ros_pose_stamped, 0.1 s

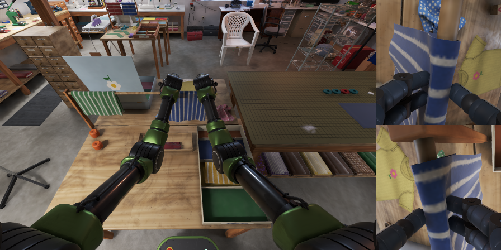R 873 -79 335, 46 -2 -89, -88 5 -46, 18, tips 0 -20 146, 12 15 148, -12 16 148. L 873 76 336, 47 3 -88, 88 5 47, 18, tips 0 18 146, 12 -16 147, -12 -17 148. Base. Head 0 48. Camera 115 0 881, 67 0 -74, 0 -100 0
right_pose: {position: {x: 0.8727, y: -0.0791, z: 0.3351}, orientation: {x: -0.668, y: 0.705, z: -0.173, w: 0.165}}
right_gripper: {position: 0.0180}
right_thumb: {thumb_x: 0.0000, thumb_y: -0.0197, thumb_z: 0.1460}
right_index: {index_x: 0.0115, index_y: 0.0147, index_z: 0.1483}
right_middle: {middle_x: -0.0115, middle_y: 0.0161, middle_z: 0.1479}
left_pose: {position: {x: 0.8728, y: 0.0761, z: 0.3358}, orientation: {x: 0.668, y: 0.704, z: 0.175, w: 0.164}}
left_gripper: {position: 0.0175}
left_thumb: {thumb_x: 0.0000, thumb_y: 0.0183, thumb_z: 0.1463}
left_index: {index_x: 0.0115, index_y: -0.0158, index_z: 0.1474}
left_middle: {middle_x: -0.0115, middle_y: -0.0168, middle_z: 0.1479}
base: {forward: 0.0000, left: 0.0000, turn_left: 0.000}
head: {pan: -0.001, tilt: 0.837}

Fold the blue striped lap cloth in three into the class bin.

right_pose: {position: {x: 0.8717, y: -0.0790, z: 0.3396}, orientation: {x: -0.668, y: 0.704, z: -0.174, w: 0.166}}
right_gripper: {position: 0.0028}
right_thumb: {thumb_x: 0.0000, thumb_y: -0.0107, thumb_z: 0.1430}
right_index: {index_x: 0.0115, index_y: 0.0077, index_z: 0.1443}
right_middle: {middle_x: -0.0115, middle_y: 0.0081, middle_z: 0.1449}
left_pose: {position: {x: 0.8708, y: 0.0759, z: 0.3403}, orientation: {x: 0.668, y: 0.704, z: 0.175, w: 0.165}}
left_gripper: {position: 0.0030}
left_thumb: {thumb_x: 0.0000, thumb_y: 0.0071, thumb_z: 0.1425}
left_index: {index_x: 0.0115, index_y: -0.0074, index_z: 0.1443}
left_middle: {middle_x: -0.0115, middle_y: -0.0068, middle_z: 0.1450}
base: {forward: 0.0001, left: 0.0002, turn_left: 0.000}
head: {pan: -0.004, tilt: 0.837}
